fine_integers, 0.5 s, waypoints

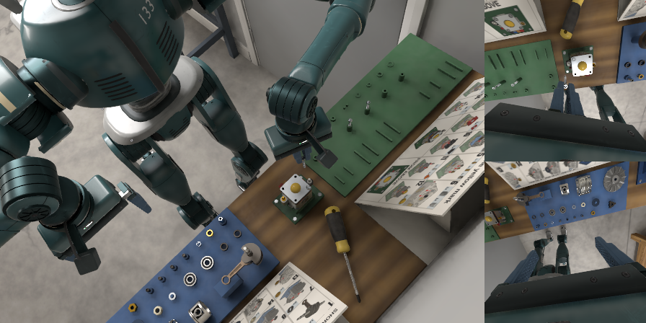R 348 -230 298, 0 0 -100, 0 -100 0, 110. L 424 114 151, 0 1 -100, -38 -92 -1, 7. Base. Camera 692 -94 888, -42 14 -89, 66 72 -20
34796,-22964,29776,-31410,17,0,11000,42358,11437,15071,-30746,6097,19,723,0,0,0

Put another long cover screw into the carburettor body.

34783,-22935,29785,-31404,16,1,11000,42404,9049,13868,-30793,6113,-32,0,-10,8,1
